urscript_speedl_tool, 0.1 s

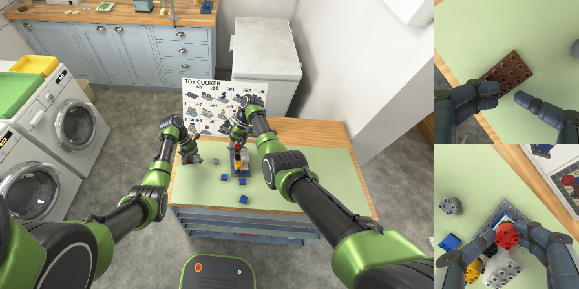R 96 795 528, 3 100 0, 70 -2 71, 24, tips 0 -22 145, 12 18 146, -12 20 146. L -127 848 484, 0 100 0, 82 0 -57, 19, tips 0 18 130, 12 -17 130, -12 -18 131. Base. Camera 884, 0 83 56, 100 0 0

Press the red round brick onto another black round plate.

speedl(in_tool([0.001, -0.001, 0.003, 0.00, 0.00, 0.00]), a=5) # right
rq_move(236) # right
set_thumb([0.000, 0.000, 0.000]) # right
set_index([0.000, 0.000, 0.000]) # right
set_middle([0.000, 0.000, 0.000]) # right
speedl(in_tool([0.000, 0.000, 0.000, 0.00, 0.00, 0.00]), a=5) # left
rq_move(217) # left
set_thumb([0.000, 0.000, 0.000]) # left
set_index([0.000, 0.000, 0.000]) # left
set_middle([0.000, 0.000, 0.000]) # left
set_base([0.000, 0.000, 0.00])
